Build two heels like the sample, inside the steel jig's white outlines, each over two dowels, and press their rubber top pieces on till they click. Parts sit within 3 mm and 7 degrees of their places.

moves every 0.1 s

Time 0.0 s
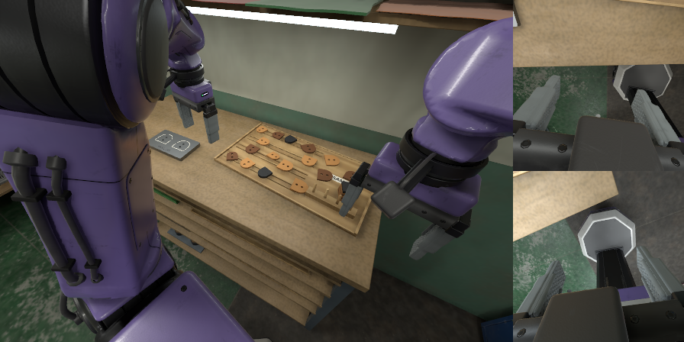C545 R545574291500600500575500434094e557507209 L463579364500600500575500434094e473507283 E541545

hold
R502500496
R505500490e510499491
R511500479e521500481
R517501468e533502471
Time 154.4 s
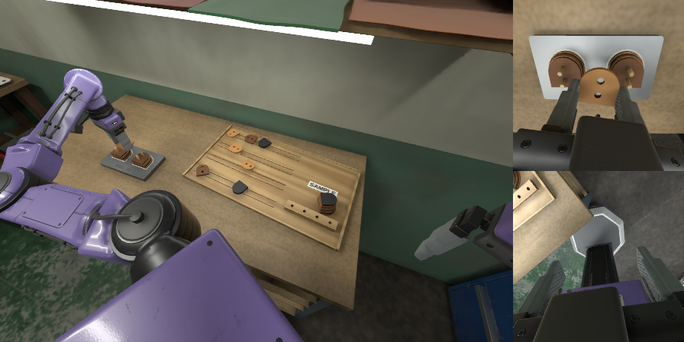C551 R562572263500600500565500424094e572509180 L381630383500600501587500450046e393582299 E550551

L460507512501481501500
L468509509501487501500
L479509506
L489509503
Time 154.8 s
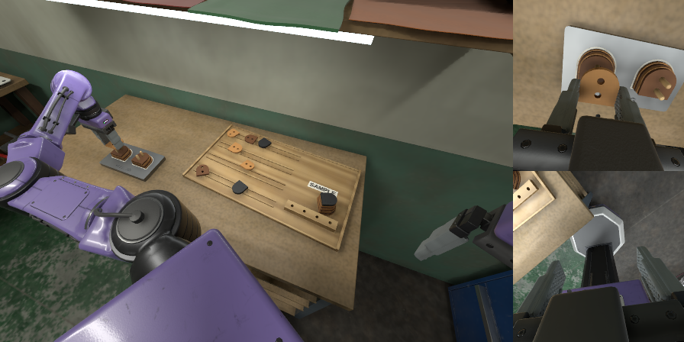C551 R562572263500600500565500424094e572509180 L370632386500600501593501464046e394581305 E550551

L497506501500499500500
hold
L500501500500500500500
hold
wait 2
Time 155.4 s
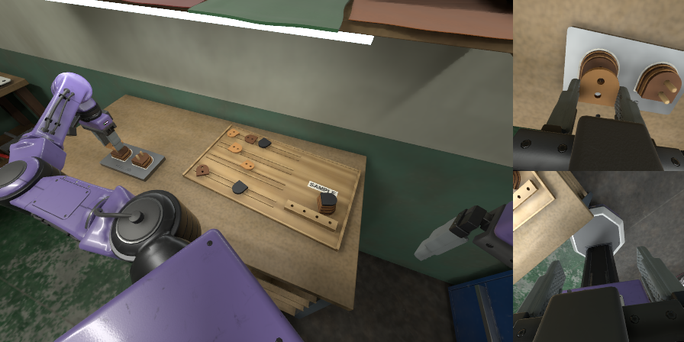C551 R562572263500600500565500424094e572509180 L370634386500600502594501465046e395581305 E550551

L501502500
L501504500
L501505500499500500500
L501504500
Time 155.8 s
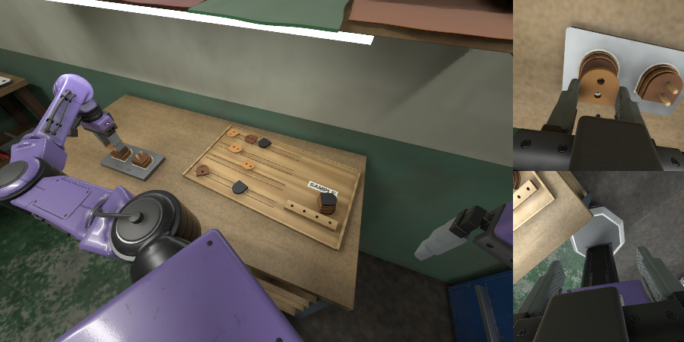C551 R562572263500600500565500424094e572509180 L370635386500600501593501464046e395582305 E550551

L501504500
L500504500
L500504501
L500504501
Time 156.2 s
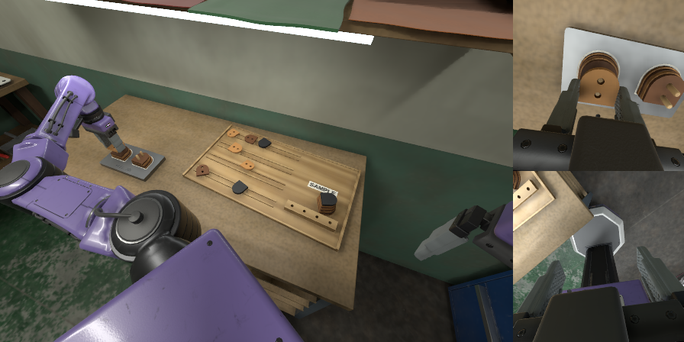C551 R562572263500600500565500424094e572509180 L370636386500600501594500465046e395582306 E550551

hold
hold
hold
hold
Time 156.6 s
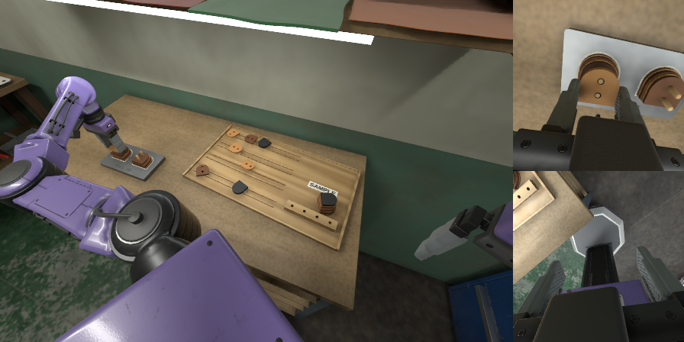C551 R562572263500600500565500424094e572509180 L370637386500600501594501465046e395582306 E550551

L499505499
L499510499500501500500e501508499
L499513499500502500500
L499511500500502500514
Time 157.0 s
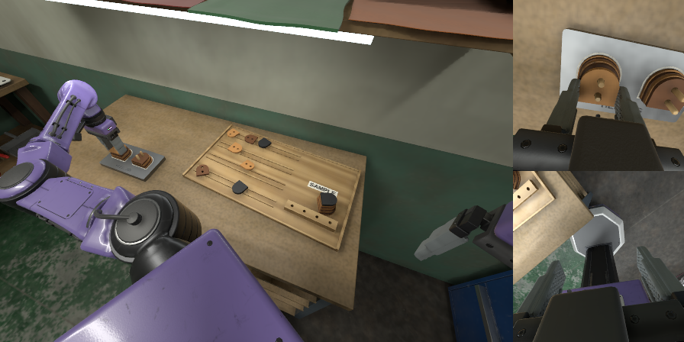C551 R562572263500600500565500424094e572509180 L370640386500600501593500463047e395584306 E550551

L499507500500501500513
hold
hold
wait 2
L500491499
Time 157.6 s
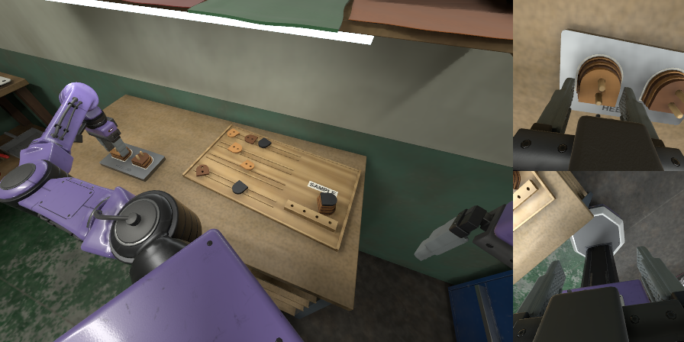C551 R562572263500600500565500424094e572509180 L370641386500600501593500463059e395585306 E550551

L501481499500501500500
L508473500500503500500
L521472501500507500508
L543478504500516500500
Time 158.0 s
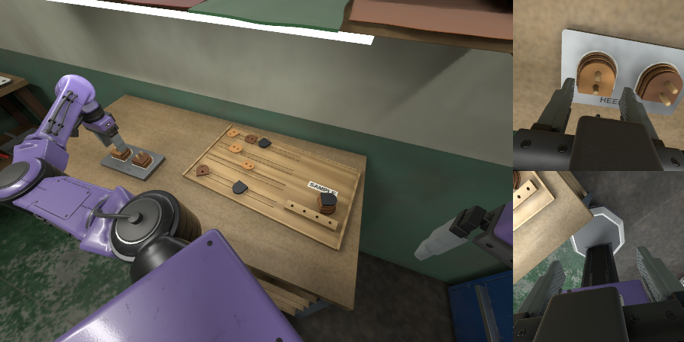C551 R562572263500600500565500424094e572509180 L372634386500600501592501460061e395582305 E550551

L564486506500526500500e498499494
L580494507500536500500e500505499
L590498507500542500500
L594501509500547500500
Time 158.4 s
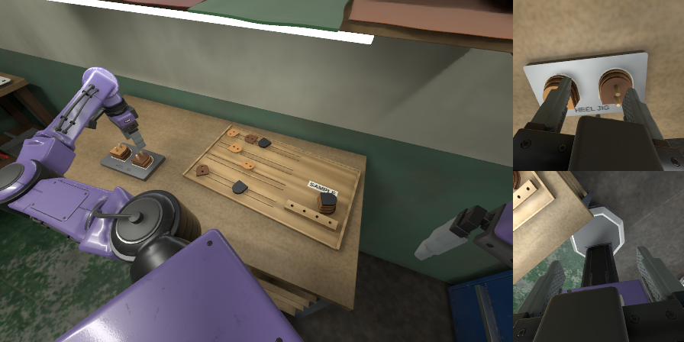C551 R562572263500600500565500424094e572509180 L394631388499600501574501432067e394582304 E550551

L596502510499551500500
L595501511499553499500
L595500512499554499500e517503536
L595499511499553499500
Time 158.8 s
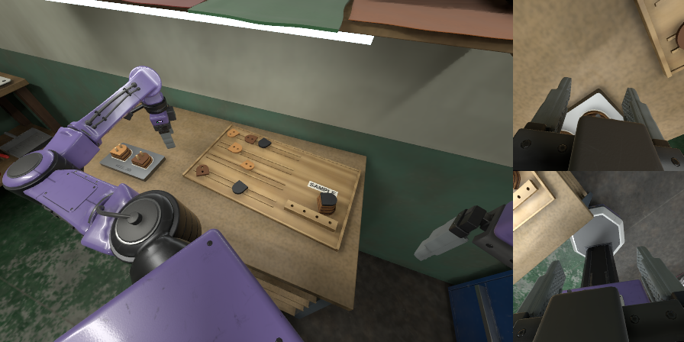C551 R562572263500600500565500424094e572509180 L424631392500600501525501403067e398583312 E550551

L596499511500552499500
L596500510500550500500
L595502510500547500500
L587506509500540500500
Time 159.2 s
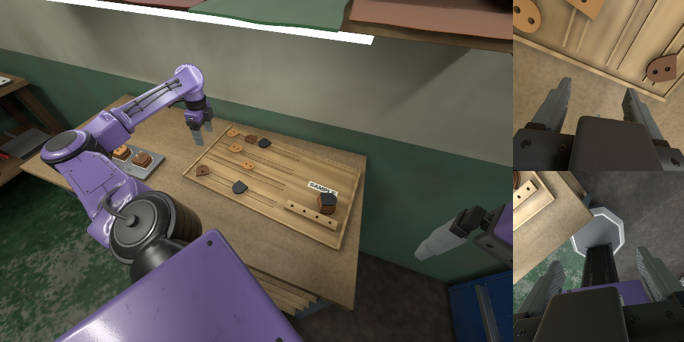C551 R562572263500600500565500424094e572509180 L454631395500600500469500405067e407581327 E550551

L575508508500531499500
L554508506500521499500
L535506504501513499500
L518504502
